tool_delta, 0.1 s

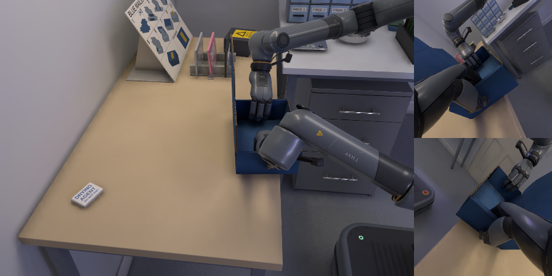R 154 679 959, -10 99 8, -3 8 -100, 4, tips 16 45 121, 25 65 123, 6 65 123, -14 65 120. L 146 654 706, -6 97 23, -4 22 -97, 12, tips 17 -36 122, 25 -65 125, 6 -65 125, -14 -65 120. Base. Camera 699, -2 63 78, 100 3 0

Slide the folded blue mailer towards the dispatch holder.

R503498516502502500496t505523488i499489497m500496499r500497499 L498502508481500499488t503478491i499515495m500509497r500501500 B500500500
